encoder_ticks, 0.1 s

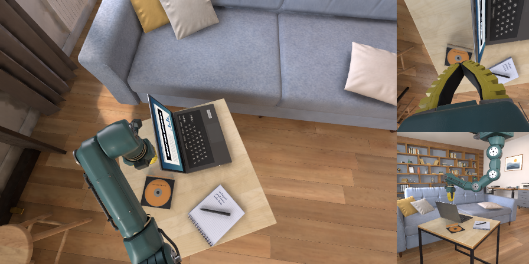R joints -36 0 41 71 0 -114 9, 369 191 861, 0 -1 -100, 46 -89 1, 0. Torso joints 303. Base. Camera 256 6 1474, 36 4 -93, 11 -99 0
1639,2053,2519,2860,2044,753,2146,0,303,0,0,2048

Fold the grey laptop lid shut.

1617,2132,2486,2785,2046,790,2231,0,303,0,0,2048
